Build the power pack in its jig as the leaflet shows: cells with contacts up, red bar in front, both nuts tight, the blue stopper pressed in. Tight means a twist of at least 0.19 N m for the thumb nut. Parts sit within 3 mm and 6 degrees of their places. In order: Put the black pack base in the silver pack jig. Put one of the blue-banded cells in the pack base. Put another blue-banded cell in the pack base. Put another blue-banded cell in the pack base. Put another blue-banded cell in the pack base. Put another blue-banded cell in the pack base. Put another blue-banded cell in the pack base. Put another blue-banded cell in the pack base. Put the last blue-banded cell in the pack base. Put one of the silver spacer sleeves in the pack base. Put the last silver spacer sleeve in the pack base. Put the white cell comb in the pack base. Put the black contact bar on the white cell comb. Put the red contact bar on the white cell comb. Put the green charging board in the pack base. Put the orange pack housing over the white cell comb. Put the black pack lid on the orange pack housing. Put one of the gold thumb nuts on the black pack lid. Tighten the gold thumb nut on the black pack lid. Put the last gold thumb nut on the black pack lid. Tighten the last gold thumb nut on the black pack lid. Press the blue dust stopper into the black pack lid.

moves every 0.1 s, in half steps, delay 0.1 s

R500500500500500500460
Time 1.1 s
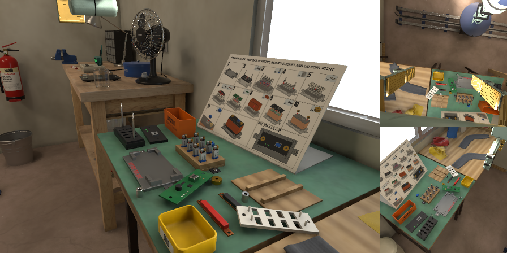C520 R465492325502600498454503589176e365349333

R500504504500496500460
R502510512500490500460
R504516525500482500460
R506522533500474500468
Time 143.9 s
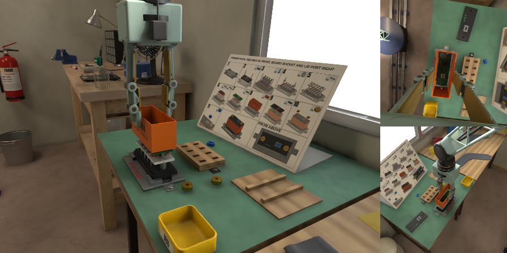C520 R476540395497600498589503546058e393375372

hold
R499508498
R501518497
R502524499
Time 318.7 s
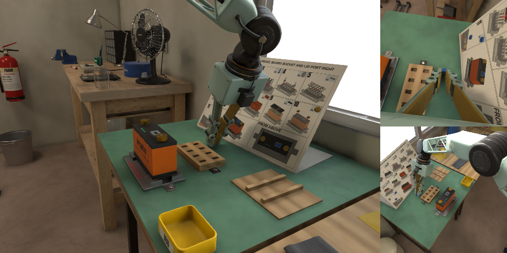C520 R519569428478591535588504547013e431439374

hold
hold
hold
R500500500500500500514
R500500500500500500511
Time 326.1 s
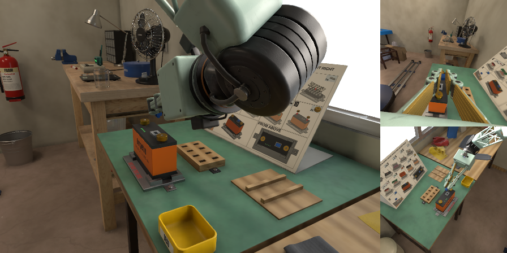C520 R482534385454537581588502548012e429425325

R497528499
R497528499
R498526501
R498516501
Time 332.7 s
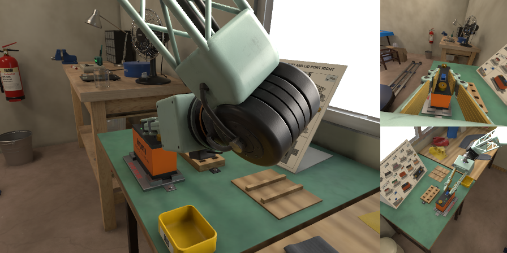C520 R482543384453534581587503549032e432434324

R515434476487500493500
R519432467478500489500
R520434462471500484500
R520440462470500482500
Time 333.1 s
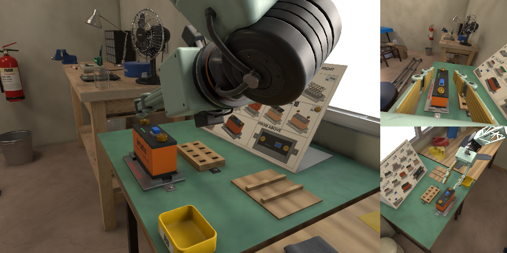C520 R484530380455543578587503548070e427421324

R518450466472498486500
R515464474478498489500
R511476483485500492500
R505488493
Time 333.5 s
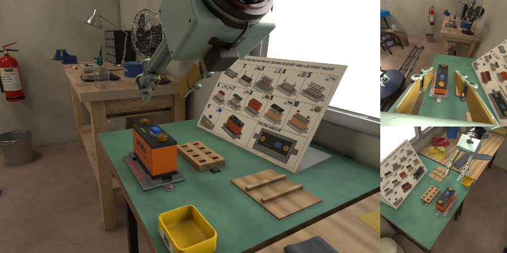C520 R488519373461562568588503548070e419405325

hold
hold
hold
hold
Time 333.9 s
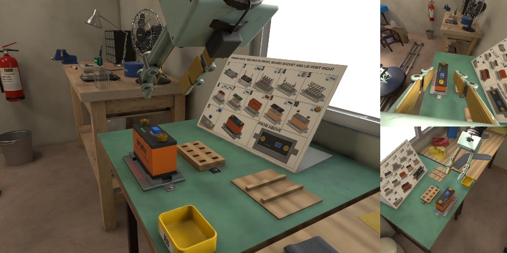C520 R488518372462564566588503548070e417402326

hold
hold
hold
hold
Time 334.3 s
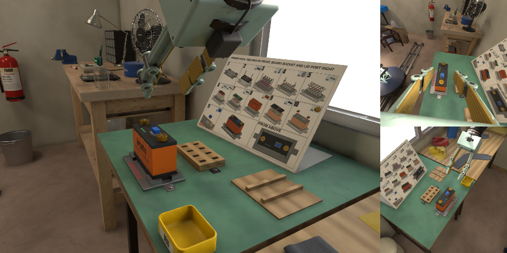C520 R488518372462564566588503548070e417402326

hold
hold
hold
hold
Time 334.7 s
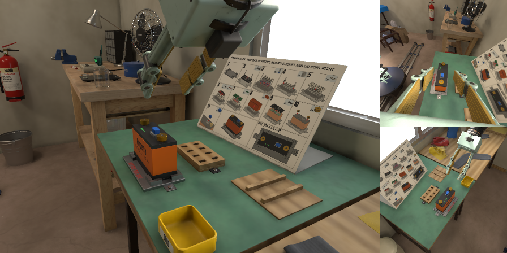C520 R488518372462564566588503548070e417402326

done
